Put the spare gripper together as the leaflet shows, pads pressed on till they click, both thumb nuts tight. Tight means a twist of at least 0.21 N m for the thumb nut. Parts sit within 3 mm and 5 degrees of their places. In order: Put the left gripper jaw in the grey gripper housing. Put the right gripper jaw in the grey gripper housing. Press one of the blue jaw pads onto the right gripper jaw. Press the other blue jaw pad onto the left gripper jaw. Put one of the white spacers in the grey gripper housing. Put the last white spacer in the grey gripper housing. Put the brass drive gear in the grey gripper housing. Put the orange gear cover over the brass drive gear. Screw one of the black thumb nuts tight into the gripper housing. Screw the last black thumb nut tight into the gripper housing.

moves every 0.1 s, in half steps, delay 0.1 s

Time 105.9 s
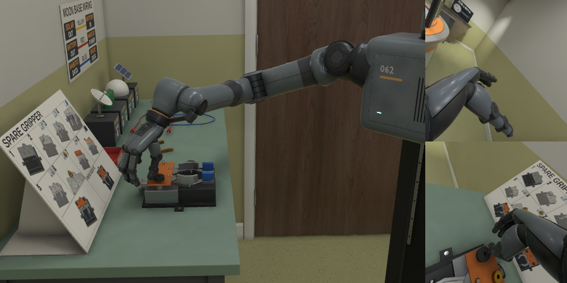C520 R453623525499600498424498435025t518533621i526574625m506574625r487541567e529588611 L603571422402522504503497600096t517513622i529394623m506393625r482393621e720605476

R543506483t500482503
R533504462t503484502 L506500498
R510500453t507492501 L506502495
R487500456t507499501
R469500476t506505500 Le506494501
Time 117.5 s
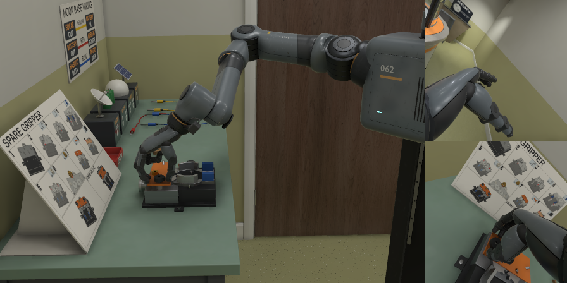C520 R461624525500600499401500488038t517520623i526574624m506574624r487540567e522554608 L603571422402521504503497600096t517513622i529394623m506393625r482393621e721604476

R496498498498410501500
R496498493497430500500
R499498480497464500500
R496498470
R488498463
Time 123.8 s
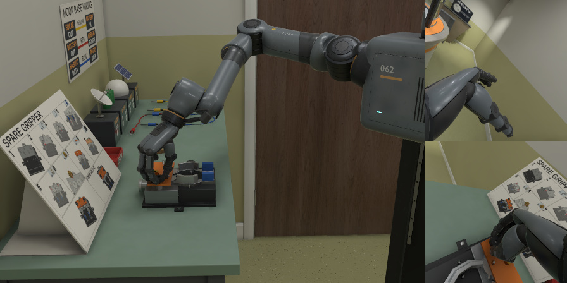C520 R462624526500600499416500446018t512528623i525562624m506563624r487541558e527551616 L603571422402522504503497600096t517513622i529394623m506393625r482393621e721604476

R498498501500556503500
Rt512527491r500501499
hold
hold
hold
R501498502499550498500t513527490
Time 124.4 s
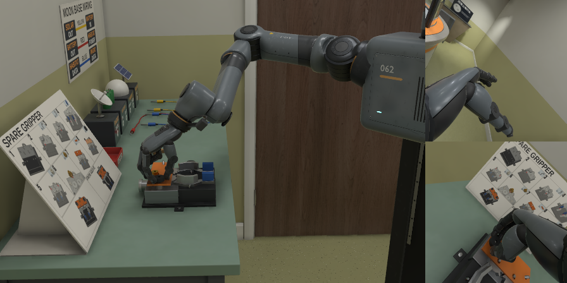C520 R462624526499600499403499476018t512527623i525561624m506563624r486543556e525555613 L603571422402522504503497600096t517513622i529394623m506393625r482393621e721604476

R500498503499588498500
R500498500500566500500t514527490
R503498503503528500500t509525491i499489496m500484493
hold
hold
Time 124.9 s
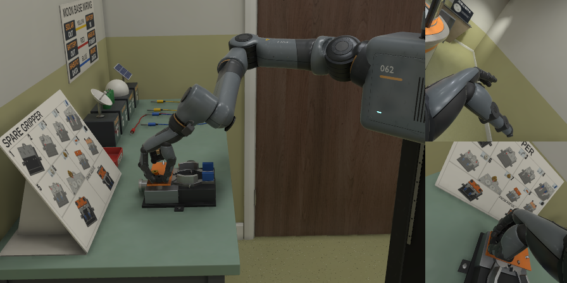C520 R461624525499600498402500518017t518529623i525559624m506565625r486543556e521561606 L603571421402522504503496600096t517513622i529394623m506393625r482393621e721604476

R501500504500548500500
R501500504500594500500
R502500506502614499500
R506500508502608499500t500520493m500481492e481532414
R511498509502568499500t496519492i499492497m500483493 L504496505
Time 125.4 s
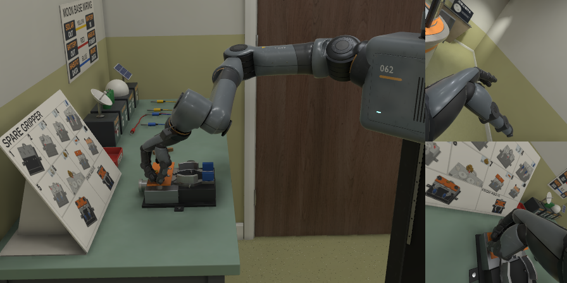C520 R460625525499600497425501567007t525537621i524555622m506565625r486543556e517568594 L603571421402522504503496600096t517513622i529394623m506393625r482393621e721604476

R516498510502526499500t495516494i500495498m500483494
R518498509t496517493i500495498m500482493
Ri500494498m500481493
Rt498514495i500495498m500485495
R518498509t499505498i500498499m500495498
Rt500499500i500501500m500501500
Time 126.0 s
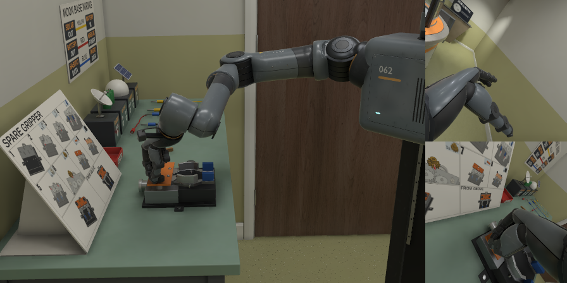C520 R460625525498600498448501586004t524538621i524552622m506565626r486543556e515570587 L602571421403522504503496600096t517513622i529394623m506393625r482393621e721605476

R518494509i500502500m500501500
R515492508t499498500i500502500m500501500
R515484511t499497500i500502499m500501499
R515474511t498493501i501509500m500504499r500499502 L509496505
R515450511t496484502i502519501m500509498r500499505e498468507
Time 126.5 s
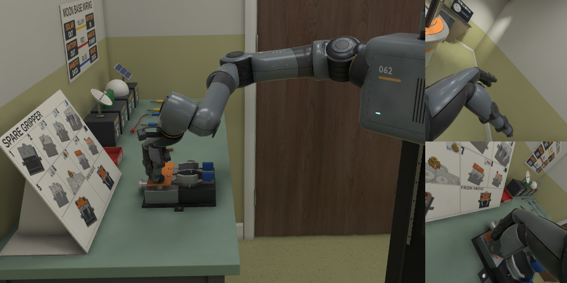C520 R460623526499600499449501586012t524535621i524557622m506569625r486543557e515569587 L602571421403522504503496600096t517513622i529394623m506393625r482393621e721605476

R511430507t495485502i502521502m500508499r500497506e497446505
R500424500t495489502i501512502m500503500r500498506e497438500 Le501500502
R496428493t497495501r500499505e499440493 L497502497
R498438494r500500504e502448496
R502450499t499499500e503458497 L503500500
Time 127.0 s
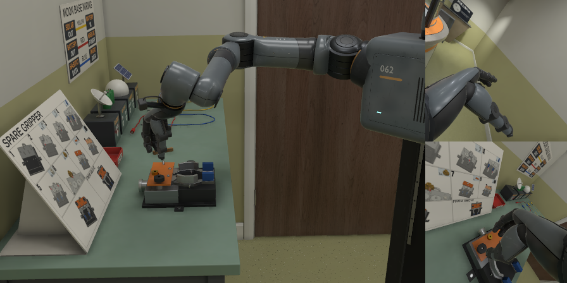C520 R462605526499600498449501586040t518520624i526575625m506576625r487540565e515557588 L603571422402522504504497600096t517513622i529394623m506393625r482393621e721605476

R501472502
R500490503
L497500500
hold
R501500502 L497500500
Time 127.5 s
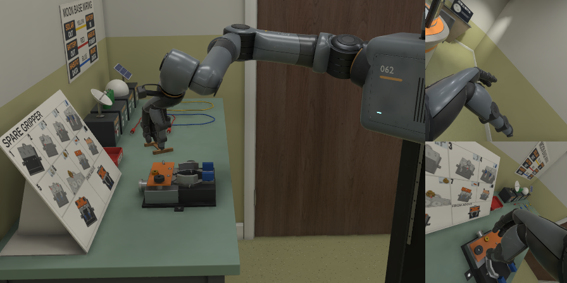C520 R462600526499600498449501586040t517519624i526575625m506575625r487540566e515551587 L604571422402522504503497600096t517513622i529394623m506393625r482393621e721605476

R503502500
R505506496499496496500
R509510489498492491500
R517516483495486488500e498514501
R523522478493482485500e498526504
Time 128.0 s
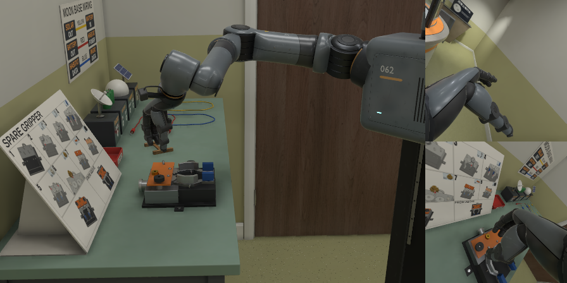C520 R463602525503600497445504584040t517519624i526575625m506575625r487540566e515551587 L603571422402522504503497600096t517513622i529394623m506393625r482393621e721605476

R529526476490478482500e499532508
R534526472488474479500e501528510
R540526469486470477500e499534508
R544526468485468476500e502538512
R547526472481464474500e504542515 Le497504503
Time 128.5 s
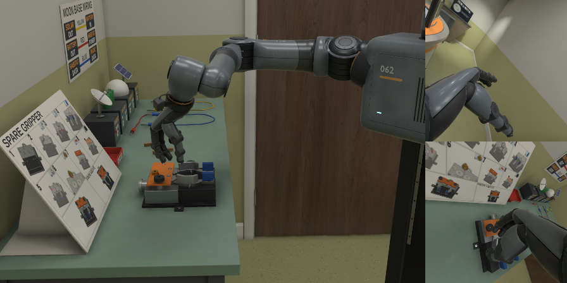C520 R473609517523597490430523567040t517519624i526575625m506575625r487540566e515559589 L603571422402522504503497600096t517513622i529394623m506393625r482393621e721605476

R549520475478462474500e507544520
R549514477477460475500e511544525
R548512483472460476500e513554525 L501500502
R544504490471460480500e517554530
R537500500469460484500e522556536
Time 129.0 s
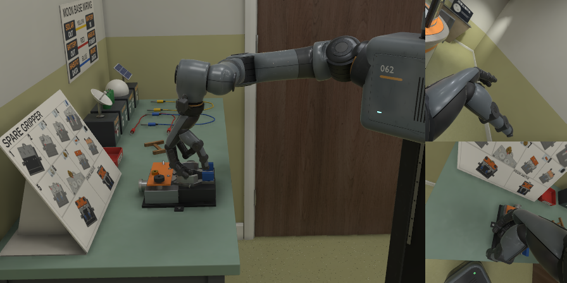C520 R487613511548586483420551530040t517519624i526575625m506575625r487540566e518572595 L603571422402522504503497600096t517513622i529394623m506393625r482393621e720605476

R530494514470464489500e527552542
R522490526468468493500e534550550
R514488538470470499500e539546553
R507488552473474505500e543542555
R500484562475478511500e549538558
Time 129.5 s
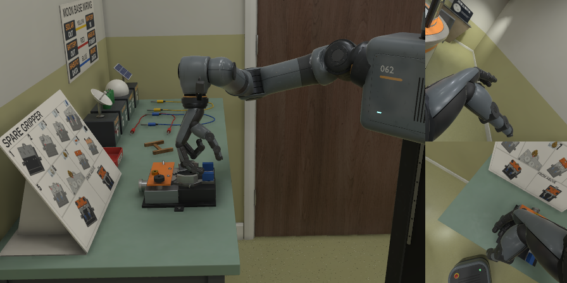C520 R494610517559578477419558488040t517519624i526575625m506575625r487540566e526586607 L603571422402521504503497600096t517513622i529394623m506393625r482393621e720605476

R497482571479482515500e553532557
R494480580484484518500e557524559
R492480587487486522500e559516558
R493478592491488523500e562512558
R494474593496490527500e560500557
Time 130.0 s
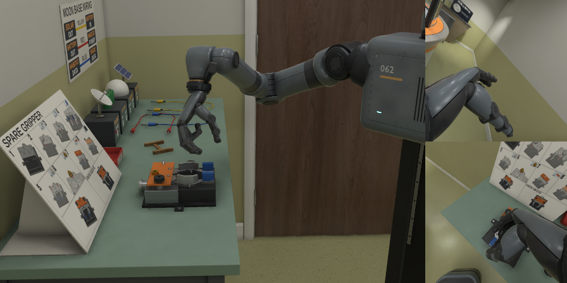C520 R492605541546584472413536466040t517519624i526575625m506575625r487540566e544594626 L603571422402521504503497600096t517513622i529394623m506393625r482393621e720605476

R497472593502490527500e561492554
R499470589505492527500e558488548
R501470588507492528500e558486545
R504470583512492527500e556482542
R506468576513492525500e552476537
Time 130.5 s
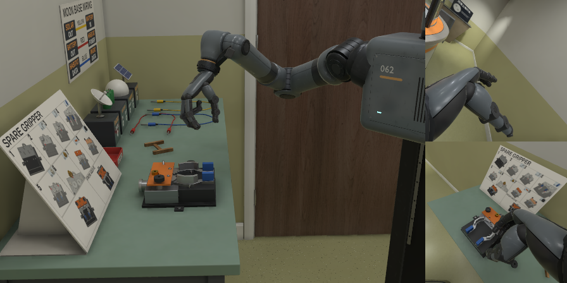C520 R491598564526594478409516461040t517519624i526575625m506575625r487540566e558592637 L603571422402521504503497600096t517513622i529394623m506393625r482393621e720605476

R507468567516494523500e545472532
R508470559517494520500e542476528
R507472552515494518500e536476522
R507474543513494515500e531478518
R508478535513496513500e526480515
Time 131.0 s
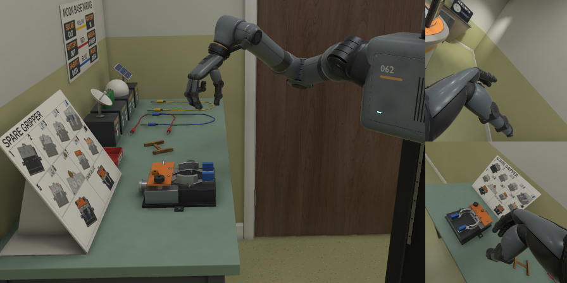C520 R492590581507599492410503457040t517519624i526575625m506575625r487540566e571586645 L603571422402521504503497600096t517513622i529394623m506393625r482393621e720605476

R506482526511496509500e519484510
R504488517508498506500e514486507
R502492512505498503500e505492503
Re503496503
R500500500500500500500
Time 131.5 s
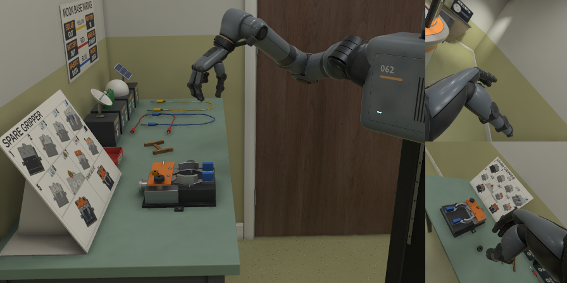C520 R493586587500600500411500455040t517519624i526575625m506575625r487540566e576582648 L603571422402521504503497600096t517513622i529394623m506393625r482393621e720605476

hold
R500500500
hold
R493520501
R481546503
R470572504500500503500
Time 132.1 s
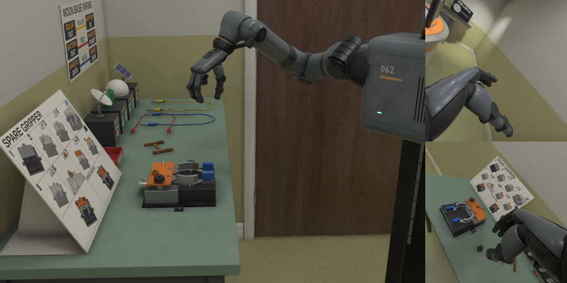C520 R492590587500600500411500455040t517519624i526575625m506575625r487540566e576583648 L603571422402521504503497600096t517513622i529394623m506393625r482393621e720605476

R463590505500502503500
R461600506
R463602505e503510497
R465598505
R468592506498502501500
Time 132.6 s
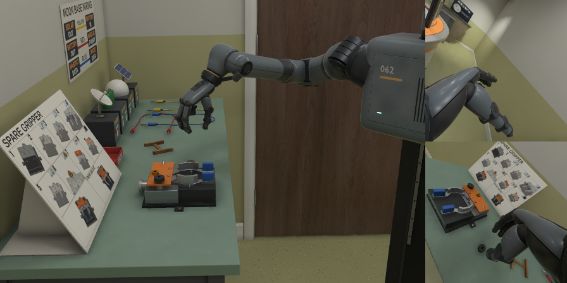C520 R481617589500600500411500455040t517519624i526575625m506575625r487540566e577586647 L603571422402522504503497600096t517513622i529394623m506393625r482393621e720605476

R477580504
R486566502
R496540501500500500500
R500516500
hold
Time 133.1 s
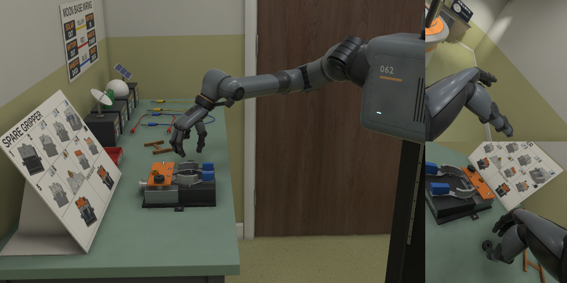C520 R478631589500600500410500456040t517519624i526575625m506575625r487540566e577590646 L603571422402522504503497600096t517513622i529394623m506393625r482393621e720605476

hold
R500508500498500501500
R498520501
R498530501
R498536501
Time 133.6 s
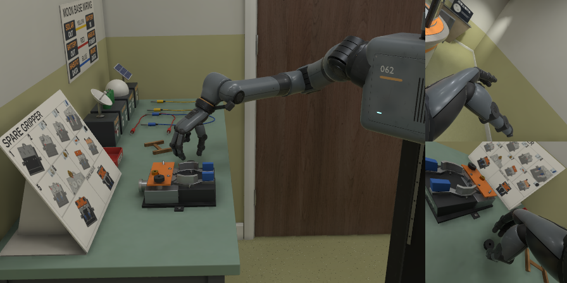C520 R478634589499600499410499456040t517519624i526575625m506575625r487540566e577591646 L603571422402522504503497600096t517513622i529394623m506393625r482393621e720605476

R500532500
R500524500
R500512500
R501504502
hold
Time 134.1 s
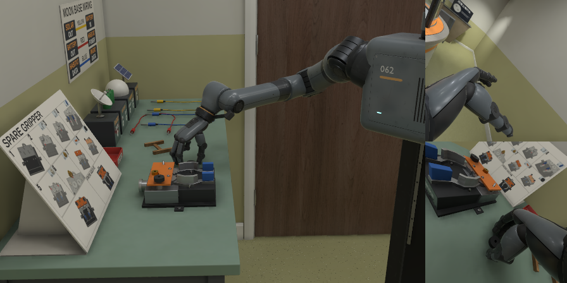C520 R478640589499600499410499456040t517519624i526575625m506575625r487540566e578593645 L603571422402522504503497600096t517513622i529394623m506393625r482393621e720605476

hold
Rt500503500i500497500m500497500
Rt500505500i500495500m500495500
Rm500495500
Rt500505500i500495500m500495500
Rt500504500i500495500m500495500
Rt500504500i500495500m500495500
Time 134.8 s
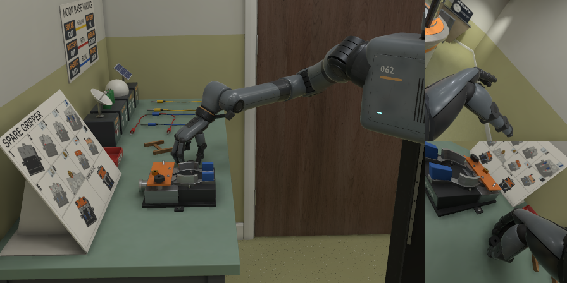C520 R478640589499600499410499456030t517524624i526570625m506570625r487540566e578593645 L603571422402521504503497600096t517513622i529394623m506393625r482393621e720605476

Rt500505500i500495500m500495500
Ri500495500m500495500
Rt499500500i500495500m500499500
Rt500506498i500498499m500497498
Rt501517495i500494497m500493496r500501498
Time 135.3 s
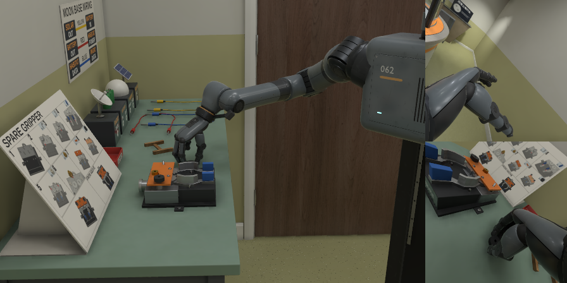C520 R478640589499600499410499456021t517526624i525564625m506564625r487540566e578593645 L603571422402521504503497600096t517513622i529394623m506393625r482393621e720605476

Rt503527491i499490496m500489495r500500497
R500498500t503526491i499488496m500488495
R500484500r500500497
R499466498500498503500m500487495r500500497
R496446485502490514500
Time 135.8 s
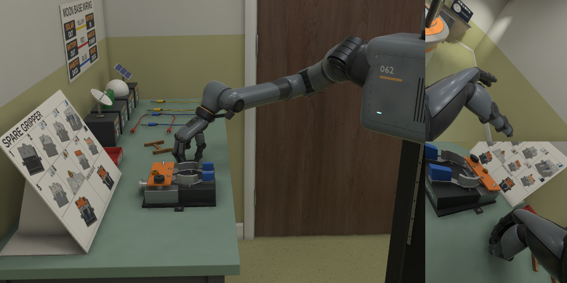C520 R478639589499600499410499456018t517529623i525563624m506564624r487540563e578593645 L603571422402522504503497600096t517513622i529394623m506393625r482393621e720605476

R490432469503480529500r500500497
R486442455505468537500e503492503
R481460446508460540500e493492501
R470466433510452531500r500501498
R464466423510444515500
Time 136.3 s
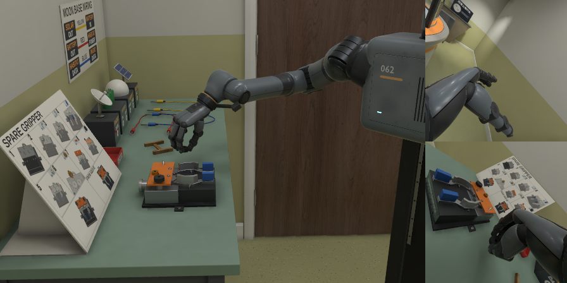C520 R474625581473596500425480437018t517529623i525563624m506564624r487540559e578591646 L604571422402521504503497600096t517513622i529394623m506393625r482393621e720605476

R460470424510442497500
R461478428509448480500r500501499
R464482439506456466500
R470486452505462459500
R479498468502474465500e421460443
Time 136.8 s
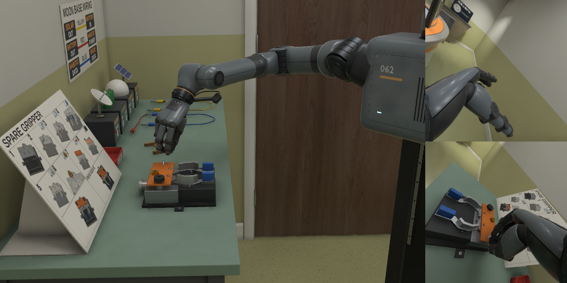C520 R464618561481598496463489408018t517529623i525563624m506564624r487542557e551573640 L603571422402522504503497600096t517513622i529394623m506393625r482393621e720605476

R485512482501484476500e453486459
R494514492
hold
hold
hold
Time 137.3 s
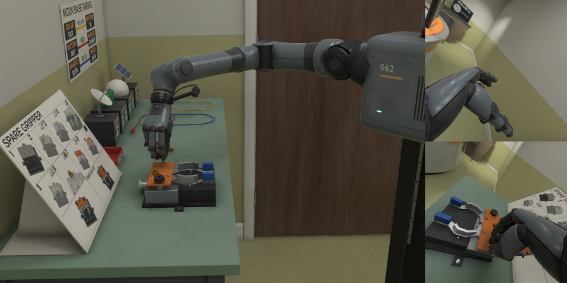C520 R461620556500600496475496403018t517529623i525563624m506564624r487542557e539568630 L603571422402522504503497600096t517513622i529394623m506393625r482393621e720605477

R501506502
R503510503497500500500
R503510503
R501506502
R502504499
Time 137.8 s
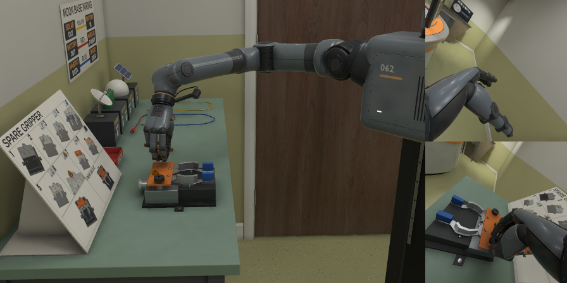C520 R461621556500600495475495403018t517529623i525563624m506564624r487542557e539569631 L603571422402522504503497600096t517513622i529394623m506393625r482393621e720605477

R500504497
R500506500
R500508500
hold
hold
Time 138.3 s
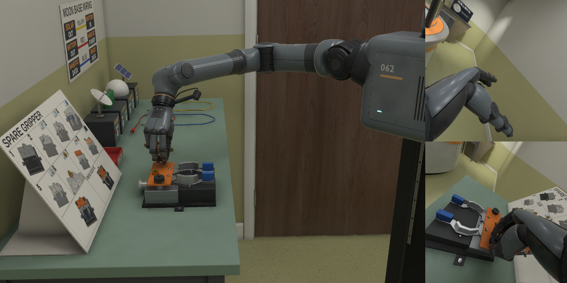C520 R461622556500600495475495403018t517529623i525563624m506564624r487542557e539570631 L603571422402521504503497600096t517513622i529394623m506393625r482393621e720605477

hold
hold
hold
hold
R500500500
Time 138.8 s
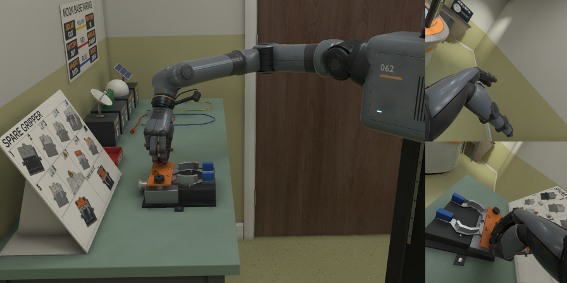C520 R461623556500600495475495403018t517529623i525563624m506564624r487542557e539570630 L603571422402522504503497600096t517513622i529394623m506393625r482393621e720605477

R500502500
R502504499
R500504500502504499500
R501502502502534499500
R501502502501566502500
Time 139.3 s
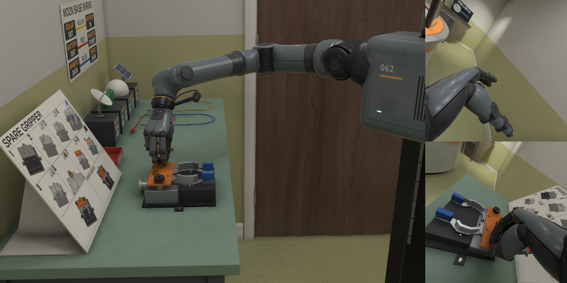C520 R461624556501600495471496405018t517529623i525563624m506564624r487542557e540568632 L603571422402522504503497600096t517513622i529394623m506393625r482393621e720605477

R502502499500576503500
R503502497498572501500e517468514
R502502496499572498500e516528513 Le499504496
R502502496497582500500e508556506
R501500494497582503500 Le499504496
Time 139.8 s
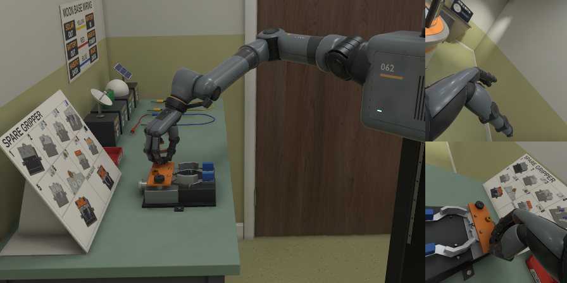C520 R461624556498600496421496438018t516530623i525563624m506565625r487542557e545562636 L603571422402522504503497600096t517513622i529394623m506393625r482393621e720605477

R501500494498552504500e495522494
hold
hold
hold
R487502482503500495500t503517495i499492498m500490496
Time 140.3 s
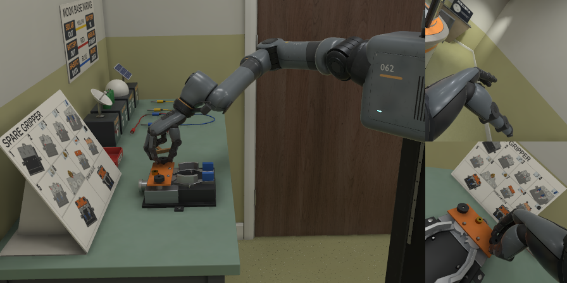C520 R461624556495600496404494473018t516530623i525563624m506565625r487542557e544568635 L603571422402522504503497600096t517513622i529394623m506393625r482393621e720605477

R474504469506500492500t501505499i500498499m500497499
R462504464503500495500t501501500i500503501m500502501
R452504470502500499500t501504499i501507501m500505501 L495504494
R451504494t499504499i501506501m500506501
R461500519t499501499i500504500m500504500 L497498503
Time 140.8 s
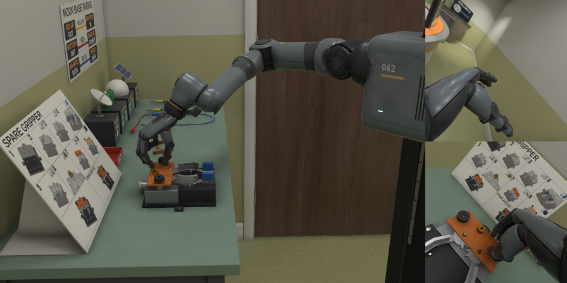C520 R455624549500600499404499473022t517525624i525563624m506564625r487542557e536569628 L604571421402521504503496600096t517513622i529394623m506393625r482393621e721605477

R481498534t500493500i501508500m500508500r500499504
R498498541t500493500i501508500r500498506e511470517 L503500503
R515500537t500492501r500498507
R532504526t499490501r500499505
R541504505t499488502r500500504
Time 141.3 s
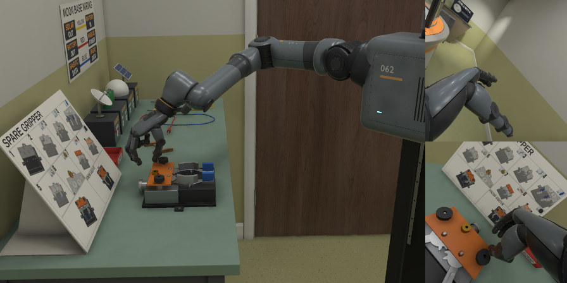C520 R451624557499600499404499473029t517528622i526573624m506573625r487540563e538564630 L603571421402522504503496600096t517513622i529394623m506393625r482393621e720605477

R541502484t501487502 L503498500
R527498464t502490501
R508500457t504495500
R485500460t503499500 L500502497
R471500475t502503500
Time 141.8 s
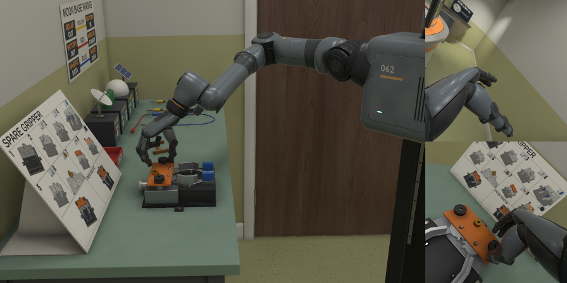C520 R458624553499600499404499473045t516512624i526573624m506574625r487540566e539563631 L603571422402521504503497600096t517513622i529394623m506393625r482393621e720605476

R463500497t500506500
R466500515t499508499
R477500532t496509499
R490502545t494507499
R511504548t493502500e522456523 L497498505e502500499
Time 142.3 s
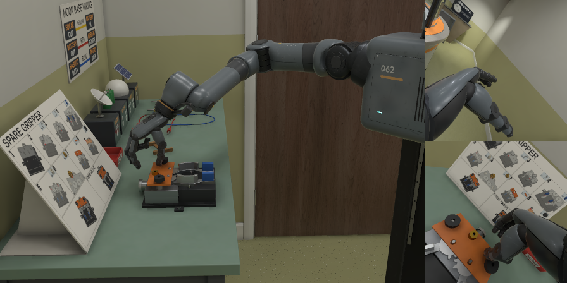C520 R450624551499600498404499473036t523521623i526573624m506574625r487540566e535567627 L604571421402521504503496600096t517513622i529394623m506393625r482393621e721605477

R532504536500500500500t493497500e525452524 Le501500494
R542504509t495492501e520468517
R541502484t498491501e511490509
R525500464t500492501e495500497 L502500496
R508500457t503495501 Le501502502
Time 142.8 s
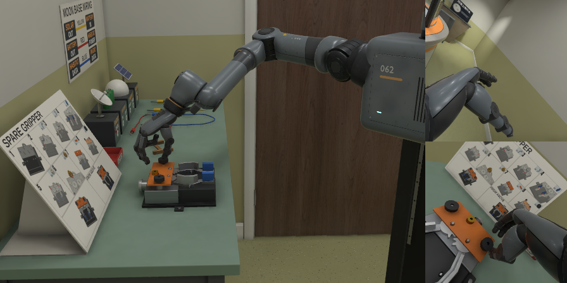C520 R457624558499600499404499473035t512522623i526573624m506574625r487540566e540559632 L603570422402521504504497600096t517513622i529394623m506393625r482393621e720605476

R487500459t505499501 L502502499
R472500469t507505501
R461498488t506510500
R461500512t503513499
R474502535t500513499
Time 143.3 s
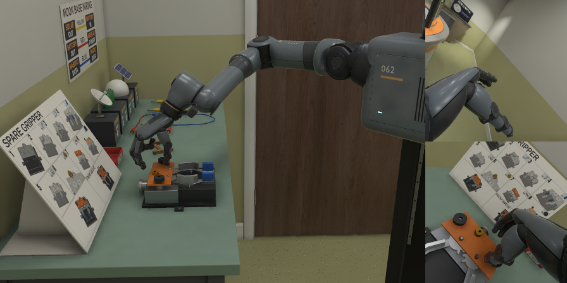C520 R453624549499600499404499473046t518511624i526573624m506574625r487540566e535566627 L604571421402521504503497600096t517513622i529394623m506393625r482393621e721605477

R493502548t498508499 L498498504
R514502545t496503499 L498498504
R531502531t495497500e524440519
R540504508t496492501
R541504484t497489502
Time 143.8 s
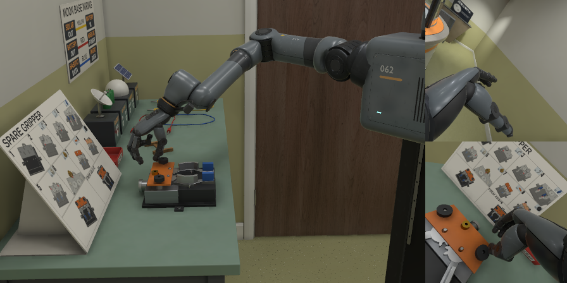C520 R452624558499600498404498473026t518531621i526573624m506574625r487540566e539557630 L603571422402522504503497600096t517513622i529394623m506393625r482393621e720605476

R529502466t500488502 L503500497
R512502456t504489502
R488498455t507495501 L503502495
R472500463t508502501 Le505492503
R463500487t507508500
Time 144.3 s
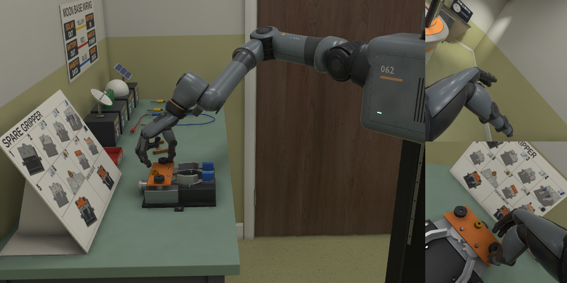C520 R457624552499600499404499473047t513510624i526573624m506574625r487540566e537560629 L604571422402521504504497600096t517513622i529394623m506393625r482393621e720605476

R463500512t503511500
R477500535t500509499 L497500503e494508499
R493500545t497506499
R513502547 L500498503
R531504534t494496500 L498498504
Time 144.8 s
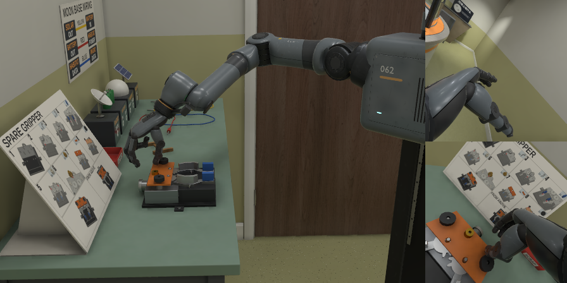C520 R450624555499600498404498473030t522527623i526573624m506574625r487540566e537558629 L604571421402522504503496600096t517513622i529394623m506393625r482393621e720605476

R542506509t494492501
R542506485t496488502e507468499
R529502466t499488502e494498492 L505500496
R511500454t503491502e484532490
R488498455 Le503494503
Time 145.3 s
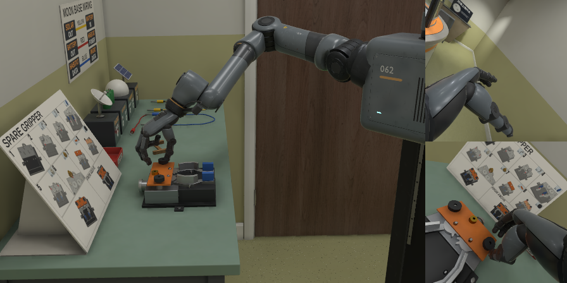C520 R457624556499600499404499473039t512518623i526573624m506574625r487540566e539552630 L603570422402521504504497600096t517513622i529394623m506393625r482393621e720605476

R472500466t506503500 L499500498
R464500488t505508500
R463502512t503512499
R476500533t499512499 L497500500
R492500546t496511499
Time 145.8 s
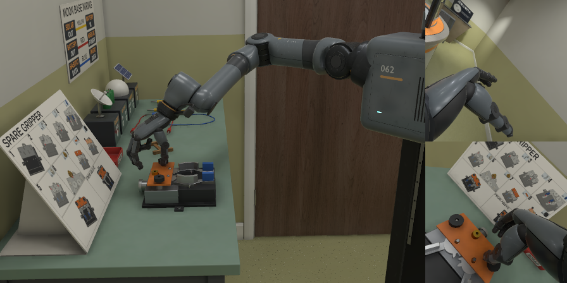C520 R451624550499600498404499473044t522513624i526573624m506574625r487540566e534563626 L604571421402522504503496600096t517513622i529394623m506393625r482393621e721605477

R511502548 L498498504
R529504535t494499500
R540504508t495494501
R542504485t496491501e509466498
R527502480t499490501e504496502 L503502497
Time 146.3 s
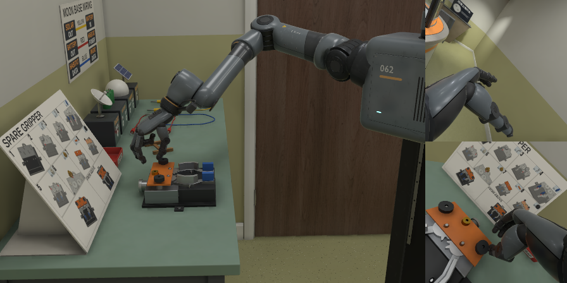C520 R455624558499600499404498473030t514528622i526573624m506574625r487540566e539547629 L603570422402521504503497600096t517513622i529394623m506393625r482393621e720605476

R514502486t502491501e500508503
R507500489t505493501e498506501 L502500499
Rt506496501
Rt505499501
Rt504501501
